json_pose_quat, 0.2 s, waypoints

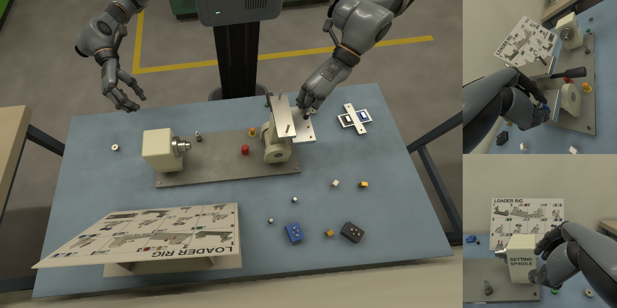R 398 -352 193, 40 54 -74, 91 -33 26, 29, tips 17 24 124, 26 69 125, 6 70 125, -13 40 66. L 486 146 208, 6 -7 -100, -61 79 -9, 2, tips 18 -34 123, 25 -60 125, 6 -45 64, -14 -43 57. Base. Camera 851 -77 752, -40 -1 -92, 10 99 -5
{"right": {"position": [0.398, -0.352, 0.193], "rotation": [0.096, -0.737, -0.572, -0.348], "gripper": 0.029, "thumb": [0.017, 0.024, 0.124], "index": [0.026, 0.069, 0.125], "middle": [0.006, 0.070, 0.125], "ring": [-0.013, 0.040, 0.066]}, "left": {"position": [0.486, 0.146, 0.208], "rotation": [0.015, -0.324, 0.945, -0.042], "gripper": 0.002, "thumb": [0.018, -0.034, 0.123], "index": [0.025, -0.060, 0.125], "middle": [0.006, -0.045, 0.064], "ring": [-0.014, -0.043, 0.057]}, "base": [0.000, 0.000, 0.000]}

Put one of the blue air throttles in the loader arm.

{"right": {"rotation": [0.100, -0.736, -0.570, -0.352], "ring": [-0.013, 0.041, 0.066]}, "left": {"position": [0.486, 0.146, 0.205], "rotation": [0.010, -0.324, 0.945, -0.038], "gripper": 0.000, "thumb": [0.020, -0.041, 0.121], "index": [0.024, -0.052, 0.123], "ring": [-0.013, -0.043, 0.057]}}
